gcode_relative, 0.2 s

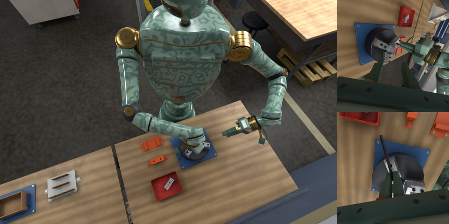R 411 68 133, 1 1 -100, -66 -75 -1, 4. L 352 241 224, 20 -74 -64, 17 -62 77, 42. Base. Camera 649 -25 1029, -45 -4 -89, -6 100 -1

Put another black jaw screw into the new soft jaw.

T1 G91 G1 X-1.4 Y-1.2 Z-0.1 A-0.1 B0.2 C-15.8 S0.0
